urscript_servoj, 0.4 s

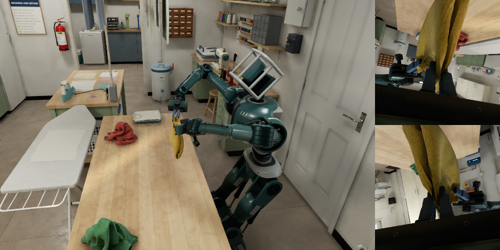R joints 133 49 -129 113 161 -24 125, 469 -61 1163, 27 83 -48, -95 31 0, 8. L joints 134 49 -130 113 163 -24 125, 468 61 1167, 28 -84 -47, 95 32 -1, 8. Torso joints 412. Base. Camera 634 1219 1790, -16 -88 -46, -99 17 2
servoj([2.3181, 0.8611, -2.2518, 1.9707, 2.8118, -0.4266, 2.1812]) # right
rq_move(237) # right
servoj([2.3449, 0.8520, -2.2707, 1.9779, 2.8414, -0.4126, 2.1747]) # left
rq_move(237) # left
set_torso([0.412])
set_base([0.000, 0.000, 0.0000])

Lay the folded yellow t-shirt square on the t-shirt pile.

servoj([2.3169, 0.8645, -2.2534, 1.9703, 2.8101, -0.4280, 2.1790]) # right
rq_move(245) # right
servoj([2.3441, 0.8518, -2.2722, 1.9775, 2.8388, -0.4109, 2.1726]) # left
rq_move(238) # left
set_base([0.002, -0.047, -0.0020])
